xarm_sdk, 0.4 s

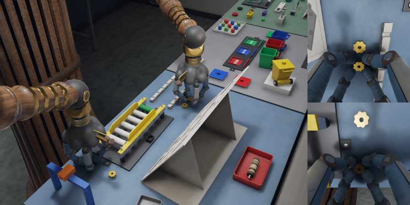R 344 -204 18, 0 0 -100, -70 -71 0, 26, tips 0 -22 179, 24 0 179, 0 24 179, -24 0 179. L 481 264 18, 0 0 -100, -71 -71 0, 28, tips 0 23 179, 22 0 179, 0 -24 179, -24 0 179. Base. Camera 917 -655 827, -43 64 -63, 84 54 -3
right.set_servo_cartesian([344.2, -204.5, 18.3, 179.8, 0.1, -44.6])
right.set_gripper_position(113)
right.move_thumb(0.0, -22.0, 178.9)
right.move_index(23.7, -0.2, 178.8)
right.move_middle(0.2, 23.7, 179.0)
right.move_ring(-24.2, 0.2, 178.8)
left.set_servo_cartesian([480.8, 264.5, 18.2, -180.0, 0.2, -44.9])
left.set_gripper_position(122)
left.move_thumb(0.0, 23.2, 178.9)
left.move_index(22.1, 0.1, 178.9)
left.move_middle(0.0, -24.5, 178.7)
left.move_ring(-23.8, -0.1, 179.0)
base.move(0.0, 0.0, 0.0)

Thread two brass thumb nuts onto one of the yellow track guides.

right.set_servo_cartesian([343.4, -204.5, 16.8, 179.9, 0.0, -44.6])
right.set_gripper_position(25)
right.move_thumb(0.0, -16.9, 179.2)
right.move_index(17.4, -0.2, 179.0)
right.move_middle(0.2, 18.8, 179.2)
right.move_ring(-18.0, 0.2, 178.9)
left.set_servo_cartesian([480.7, 264.6, 16.6, -180.2, -0.2, -44.8])
left.set_gripper_position(25)
left.move_thumb(0.0, 16.8, 178.9)
left.move_index(18.5, -0.4, 178.9)
left.move_middle(0.0, -18.1, 178.8)
left.move_ring(-19.3, -0.2, 179.1)
base.move(-0.1, 0.1, 0.0)
